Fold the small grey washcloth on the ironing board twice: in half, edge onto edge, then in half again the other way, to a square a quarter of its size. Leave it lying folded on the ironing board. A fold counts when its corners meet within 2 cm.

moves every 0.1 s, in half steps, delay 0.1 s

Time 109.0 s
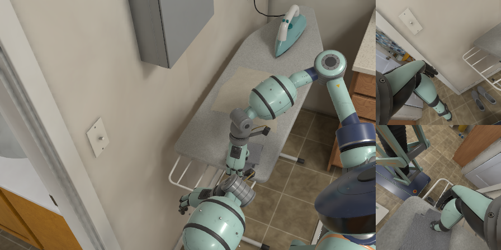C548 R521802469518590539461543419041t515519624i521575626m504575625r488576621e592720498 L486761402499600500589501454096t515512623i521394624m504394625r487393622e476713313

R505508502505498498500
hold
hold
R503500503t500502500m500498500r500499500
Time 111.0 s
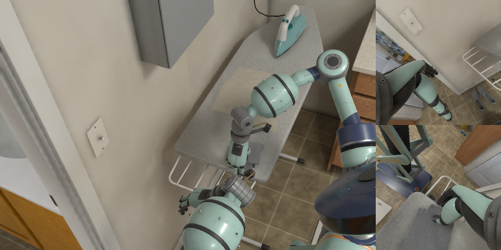C548 R522801472519589541462545419036t515536625i521586625m504588625r488554622e594720498 L486761401499600501589501454096t515512623i521394624m504394625r487393622e476713313

Rt500504500i500499500r500495500
Rt500504500i500499500m501500500r500495500
Rt500504500
Rt500505500
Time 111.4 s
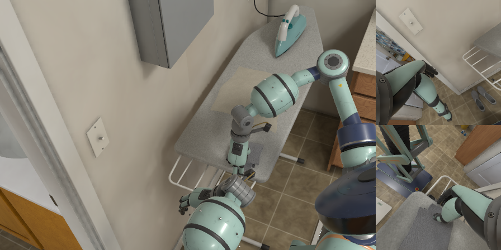C548 R522801472519589541462545419033t515541625i521587625m504589625r488548622e594721498 L486761401499600501589501454096t515512623i521394624m504394625r487393622e476713313

Rt500505500
hold
Rt500503499
Rt500508497i499492500m500495500r499525501
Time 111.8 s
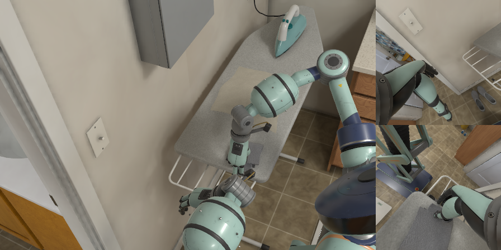C548 R522801472519589541462545419029t515545625i521588625m504590625r488547622e594721498 L486761401499600501589501454096t515512623i521394624m504394625r487393622e476713313

R506502504r500533500
R507500506496502502500
R507498510491502504500
R508498512489502505500
